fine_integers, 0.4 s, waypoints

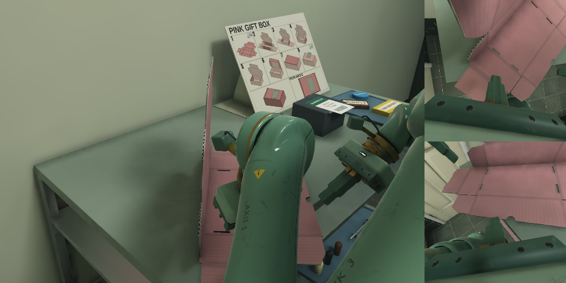R 327 -66 852, 34 69 -64, 90 -44 0, 0. L 341 164 899, 36 -23 -91, -35 -93 10, 0. Base. Camera 42 533 1290, 64 -62 -45, -70 -72 1
32708,-6586,85203,-21230,-13234,-9935,0,34115,16419,89855,28726,-4830,5954,0,0,0,0

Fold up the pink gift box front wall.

31921,-6469,84934,-21003,-13476,-9825,3,35683,14648,89548,29083,-843,4998,0,18,17,-2
